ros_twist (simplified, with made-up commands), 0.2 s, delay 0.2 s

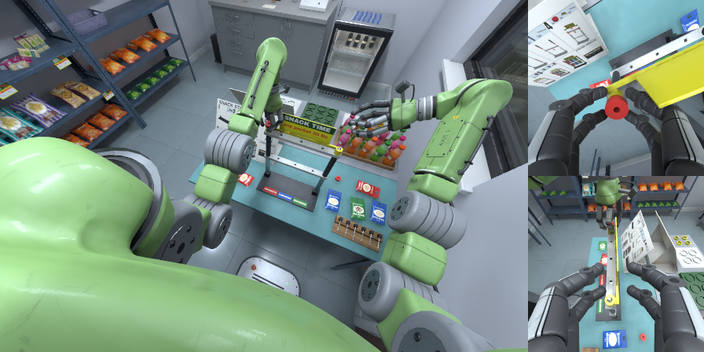R 621 -68 520, 2 82 -57, 100 -2 1, 30, tips 19 -23 146, 18 23 147, -18 23 147, -18 -23 147. L 608 228 412, 0 0 -100, -48 -88 0, 23, tips 18 19 147, 18 -19 147, -18 -19 146, -18 19 146. Base. Camera 98 27 919, 47 21 -86, 40 -92 0

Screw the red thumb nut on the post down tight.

right_twist: {linear: {x: 0.000, y: 0.000, z: 0.000}, angular: {x: 0.00, y: 0.00, z: 0.00}}
right_gripper: {position: 0.030}
right_thumb: {thumb_x: 0.000, thumb_y: 0.000, thumb_z: 0.000}
right_index: {index_x: 0.000, index_y: 0.000, index_z: 0.000}
right_middle: {middle_x: 0.000, middle_y: 0.000, middle_z: 0.000}
right_ring: {ring_x: 0.000, ring_y: 0.000, ring_z: 0.000}
left_twist: {linear: {x: 0.000, y: 0.000, z: 0.000}, angular: {x: 0.00, y: 0.00, z: 0.00}}
left_gripper: {position: 0.013}
left_thumb: {thumb_x: 0.000, thumb_y: -0.032, thumb_z: 0.000}
left_index: {index_x: 0.000, index_y: 0.023, index_z: 0.001}
left_middle: {middle_x: 0.000, middle_y: 0.020, middle_z: -0.001}
left_ring: {ring_x: 0.000, ring_y: -0.024, ring_z: 0.000}
cmd_vel: {linear: {x: 0.000, y: 0.000}, angular: {z: 0.00}}
